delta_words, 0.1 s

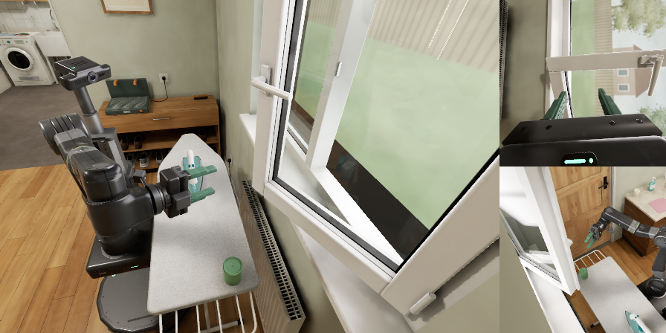R -86 397 444, 76 15 63, 11 -99 11, 60. Camera 1704, 2 62 79, 100 -4 0

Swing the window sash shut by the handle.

R right 19 up 20 away 6 tipaway 5 tipright 5
